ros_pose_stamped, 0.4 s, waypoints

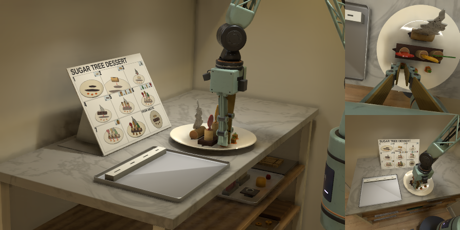R 511 83 40, 0 0 -100, -40 -91 0, 15. Base. Camera 583 1933 608, 6 -96 -26, -100 -7 4
pose: {position: {x: 0.5115, y: 0.0831, z: 0.0398}, orientation: {x: 0.978, y: -0.207, z: 0.001, w: 0.001}}
gripper: {position: 0.0152}
base: {forward: 0.0000, left: 0.0000, turn_left: 0.000}

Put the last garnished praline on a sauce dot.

gripper: {position: 0.0255}
base: {forward: -0.0002, left: 0.0000, turn_left: 0.000}
